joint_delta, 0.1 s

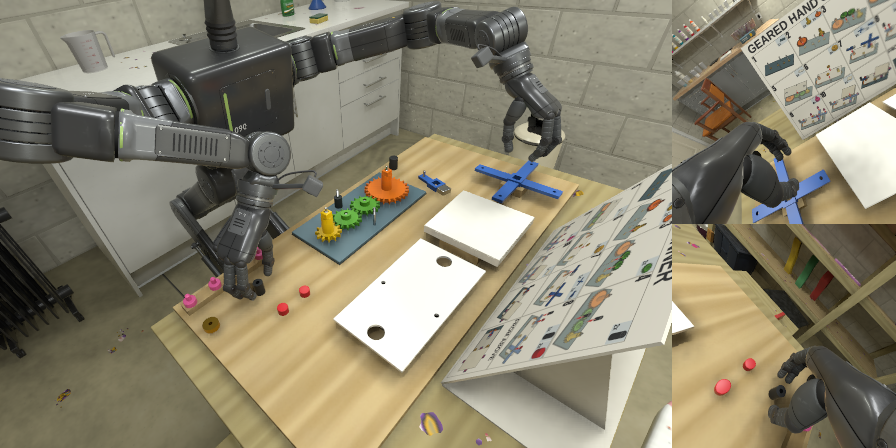R joints 131 42 -127 119 -98 97 -35, 456 -277 42, 0 0 -100, 26 -96 0, 40, tips 15 19 125, 24 74 125, 6 74 125, -10 41 66, -22 39 59. L joints 114 42 -96 75 83 -63 39, 676 240 140, 0 -12 -99, -100 0 0, 35, tips 16 -22 124, 24 -71 126, 6 -72 126, -10 -40 66, -21 -39 59. Torso joints 180. Base. Camera 879 -467 519, -57 52 -64, 72 69 -8

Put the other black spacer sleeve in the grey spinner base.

R494500498501494497505499t500500500i500500500m500500500r500500500l500500500 L500500500501500500500500t500500500r500500500l500500500 B500500500
